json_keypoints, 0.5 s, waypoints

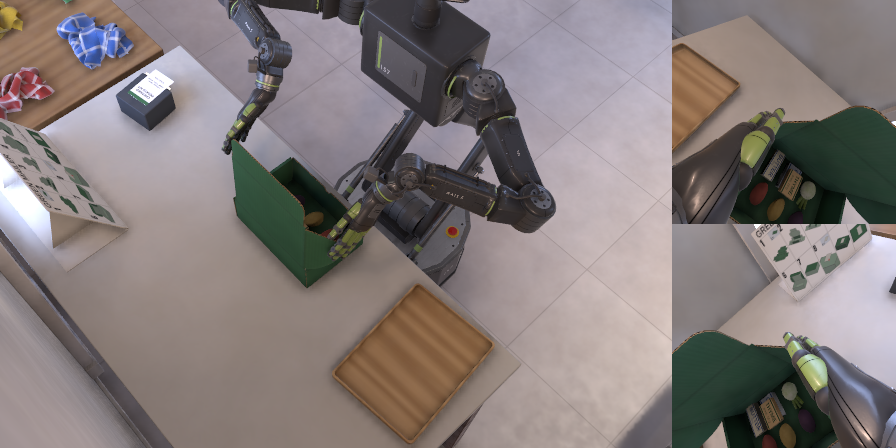R 494 -86 1036, 32 79 -52, 64 -59 -50, 29, tips 55 104 75, 27 144 97, 5 151 105, -17 145 97, -40 123 85. L 503 167 1035, 26 -81 -52, -68 -54 50, 29, tips 55 -104 75, 27 -144 96, 5 -152 103, -18 -147 96, -40 -121 88. Base. Camera 1124 794 2506, -36 -35 -87, -72 70 1
{"right": {"points": [454.8, -181.2, 1098.4, 478.0, -71.9, 1048.3, 509.1, -100.5, 1024.1], "thumb": [55.1, 103.7, 74.6], "index": [26.7, 143.7, 96.7], "middle": [5.1, 151.0, 104.6], "ring": [-17.3, 145.2, 97.4], "little": [-40.1, 122.6, 85.0]}, "left": {"points": [471.9, 264.4, 1096.8, 486.5, 153.5, 1046.8, 520.0, 179.8, 1022.3], "thumb": [55.4, -103.8, 74.8], "index": [26.9, -143.6, 96.5], "middle": [5.1, -152.2, 103.3], "ring": [-17.9, -146.8, 95.6], "little": [-39.6, -120.6, 88.2]}, "base": [0.0, 0.0, 0.000]}

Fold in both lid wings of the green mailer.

{"right": {"points": [442.1, -166.3, 1098.1, 467.0, -56.3, 1050.6, 496.8, -84.7, 1025.2], "thumb": [55.7, 103.7, 74.3], "index": [26.6, 143.9, 96.4], "middle": [4.5, 151.6, 103.9], "ring": [-17.4, 145.2, 97.4], "little": [-39.9, 122.3, 85.7]}, "left": {"points": [458.8, 252.3, 1097.9, 473.6, 140.6, 1050.2, 505.6, 166.0, 1024.8], "thumb": [55.5, -104.2, 75.0], "index": [26.9, -143.2, 96.9], "middle": [4.0, -150.4, 104.9], "ring": [-18.0, -147.1, 95.5], "little": [-39.6, -122.4, 85.8]}, "base": [0.0, -0.1, 0.000]}
